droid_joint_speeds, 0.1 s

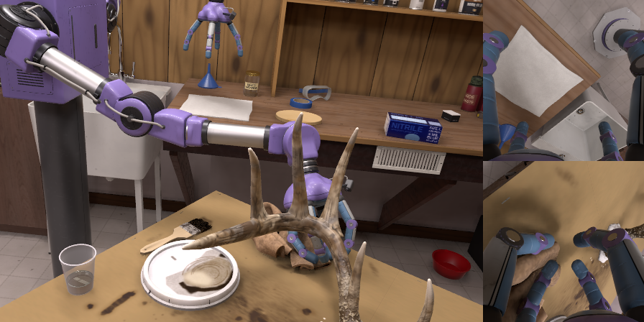R joints 60 7 34 -7 -83 130, 863 -502 36, 33 -58 -75, -37 -81 46, 46, tips 0 -33 179, 34 0 179, 0 33 179, -29 3 178. L joints 0 139 117 -68 83 -96, 444 406 298, 0 0 -100, 0 -100 0, 195, tips 0 110 179, 110 0 179, 0 -110 179, -110 0 179. Camera 698 -1289 583, -5 91 -41, 99 10 9

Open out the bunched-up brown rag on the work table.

[-0.04, -0.01, 0.06, 0.01, -0.03, 0.01, 0.81, 0.000, 0.015, 0.000, -0.012, 0.000, 0.000, 0.000, -0.013, 0.000, 0.017, 0.000, -0.001, 0.00, 0.00, 0.00, 0.00, 0.00, 0.00, 0.00, 0.000, 0.000, 0.000, 0.000, 0.000, 0.000, 0.000, 0.000, 0.000, 0.000, 0.000, 0.000]
